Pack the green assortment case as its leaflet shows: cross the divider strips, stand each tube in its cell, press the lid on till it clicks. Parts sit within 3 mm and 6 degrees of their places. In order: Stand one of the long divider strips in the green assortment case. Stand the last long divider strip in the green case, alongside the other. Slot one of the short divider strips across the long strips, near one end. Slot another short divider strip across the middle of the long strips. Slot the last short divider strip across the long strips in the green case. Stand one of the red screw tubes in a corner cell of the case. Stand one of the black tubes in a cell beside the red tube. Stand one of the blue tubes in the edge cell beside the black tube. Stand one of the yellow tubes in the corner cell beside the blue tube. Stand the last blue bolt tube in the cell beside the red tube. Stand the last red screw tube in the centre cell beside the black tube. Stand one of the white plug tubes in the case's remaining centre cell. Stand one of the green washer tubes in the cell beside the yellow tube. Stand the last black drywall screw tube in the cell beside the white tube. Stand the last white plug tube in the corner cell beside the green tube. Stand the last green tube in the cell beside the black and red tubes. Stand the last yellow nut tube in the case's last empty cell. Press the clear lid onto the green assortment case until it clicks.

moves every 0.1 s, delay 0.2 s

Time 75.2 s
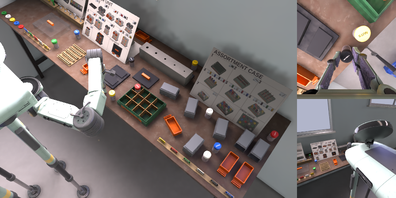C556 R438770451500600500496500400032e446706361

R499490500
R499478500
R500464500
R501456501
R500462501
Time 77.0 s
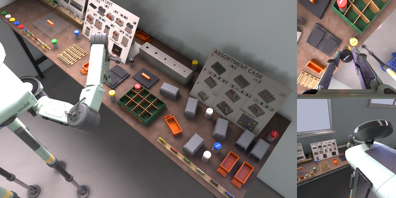C556 R451744449499600500496500400032e443699361

R569502492
R563507492500501498500
R554513493
R539518495
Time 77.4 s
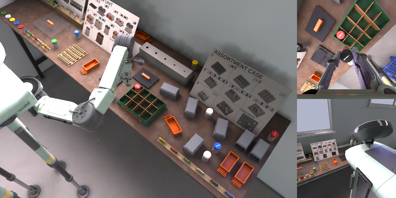C556 R479743446498600500496500400032e446703365

R522518497
R509511500
R503505500
hold
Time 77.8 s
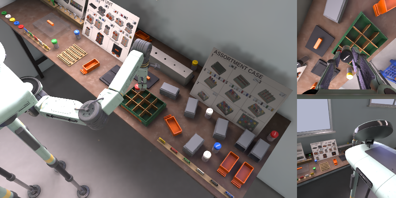C556 R496749444499600500495500400032e450707369

hold
R500509501
R501520501
R501530500
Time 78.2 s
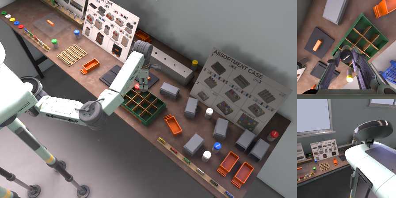C556 R497751444500600500495500400032e450707369

R501533499
R500530499
R501521500
R500511500
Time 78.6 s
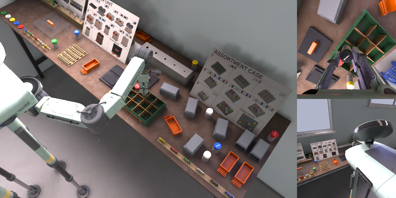C556 R497762444500600500495500400032e451712367

hold
hold
hold
hold
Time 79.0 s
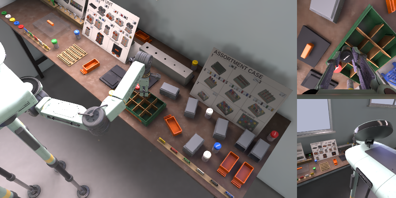C556 R497767444500600500495500400032e451715367

R500501500
R500502500
R500503500500500500514
R500502500500500500511
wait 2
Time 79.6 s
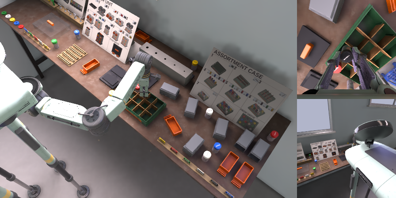C556 R497768444500600500495500400032e451715367

hold
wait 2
R500499500
R501496500
R500487500e500498501
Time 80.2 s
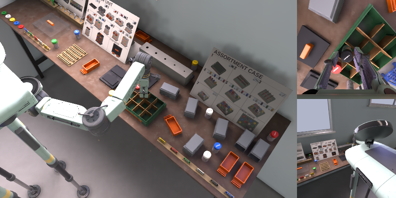C556 R497768444500600500495500400043e451715367

R499478500500498500513
R497468502500491500500
R495463506500483500500
R486466517500476500500
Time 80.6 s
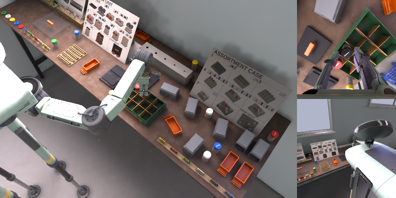C556 R497762444500600500497500400047e451714367

R476476527500472500500
R466488537500470500500
R460495543500469500500
R456500547500469500500
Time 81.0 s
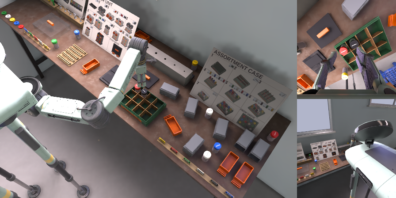C556 R490750452500600501531500405056e451709371

R455500549500470500500
R454500550500470500500
R454500549500470501500
R455500547500470501500
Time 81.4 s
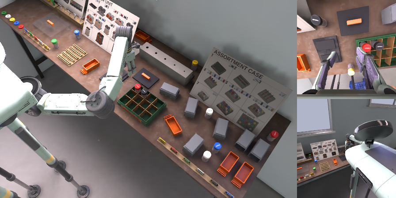C556 R472749471501600500569500427056e454708382

R454500547500469500500
R454500547500469500500e502504547
R455500546501470500500
R456500547501470501500
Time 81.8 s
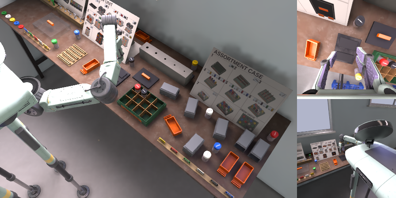C556 R453749490501600499593499463056e456707400

R456500546500470500500
R455501548500469500500
R456502546501470500500
R455500547501470501500
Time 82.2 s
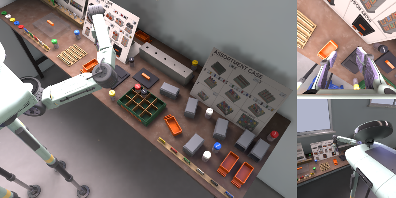C556 R434749509500600499600500506056e454708421

R454498548501470500500
R456498548501470500500
R457498548501470500500
R456498549501470500500
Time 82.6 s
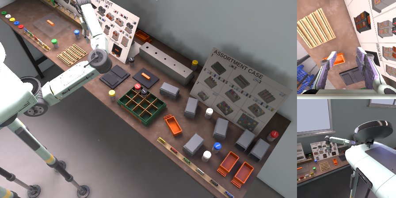C556 R415749528500600500588500547056e446709443

R455499549501470500500
R456500549501469500500
R458502547501470500500
R464508540501473499500
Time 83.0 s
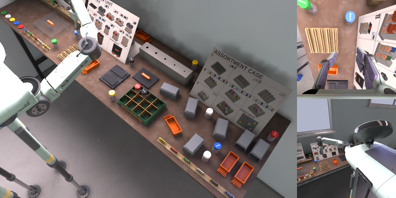C556 R397748548500600499560501580056e431709464

R470515532501475500500
R480519522501481500500
R489519514501487500500
R496512507
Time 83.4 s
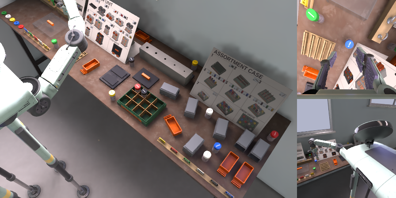C556 R382752563500600499526501597056e411711479

R500504502501498500500
R501500500
hold
R500502500
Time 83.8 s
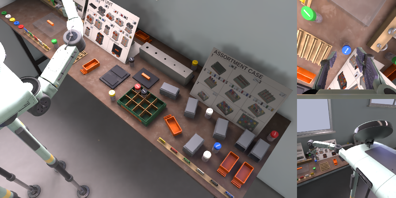C556 R380756565500600500517500599056e407714482

R501509499
R502518499
R503525499
R501527500500500500470
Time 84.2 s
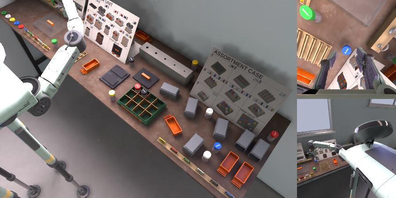C556 R380759565500600500517500598056e408714481

R500523501
R500516501
R500508500
hold
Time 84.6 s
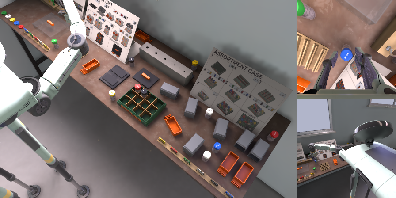C556 R381768565500600500517500598045e411719481

hold
R500500500
R500500500500500500493
R500498500500500500504
R500490500
R499478500
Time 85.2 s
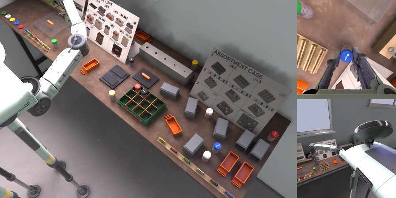C556 R380770565500600500517500598032e411720481

R499465500
R499458500
R500463500
R500473500
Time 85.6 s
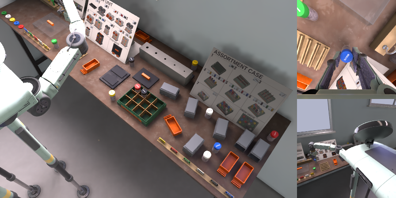C556 R380762565500600500517500598032e410716481

R501485500
hold
hold
hold
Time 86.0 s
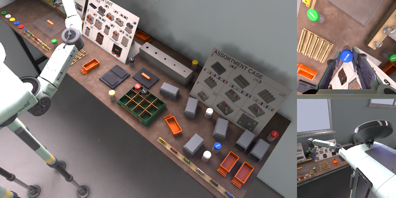C556 R380750565500600500517500598032e406710481

hold
R505494494500501500500
R511488487
R523483475500502500500
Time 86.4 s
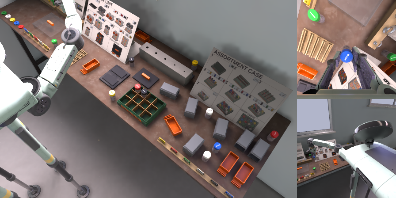C556 R380750565500600500517500598032e406710481

R532484465500502500500
R542488456500503500500e551498464
R545494453499503501500e550500458
R548498451499503501500e547492450
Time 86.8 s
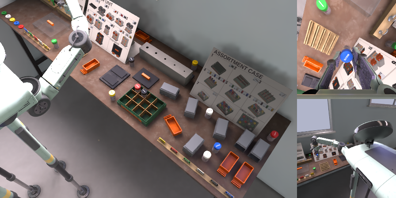C556 R391744554501600501520499598032e418707474

R547499451499503501500e541491448
R547499449499503500500e537495447
R548500449499503500500
R547500451
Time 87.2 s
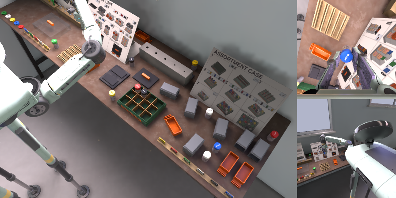C556 R410743534500600501524499597032e438705455

R547499450498502500500
R545499451499503501500
R546500451499503501500e513493444
R548501450499503500500e509491442
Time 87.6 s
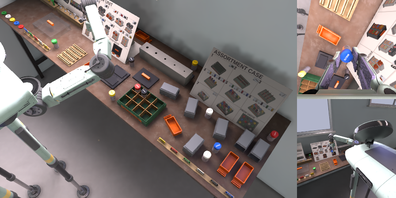C556 R429743515500600501527499596032e450706432

R545500451499503500500e506496447
R545501450499503500500
R548502449499503500500
R548501450500503500500e498502453
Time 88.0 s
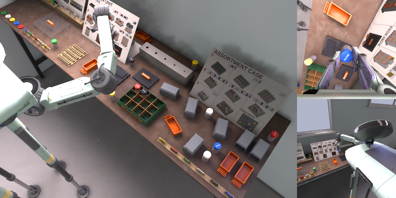C556 R448743495500600501531499595032e455705410

R548500451500503500500e492492454
R547500453
R547500452499502499500
R548500452499503499500
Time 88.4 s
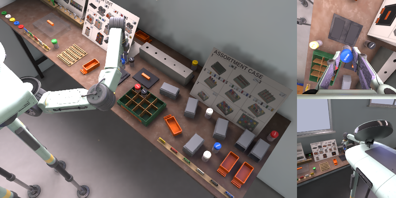C556 R468743474499600501535499594032e455705390

R548499451500503499500
R546500452500503500500
R546501451499503500500
R541507456499503500500e492494484
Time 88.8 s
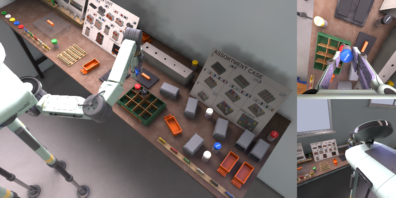C556 R488743455500600501538499592032e452707377

R535514462e492494485
R523517475500502499500
R513517487
R505510496
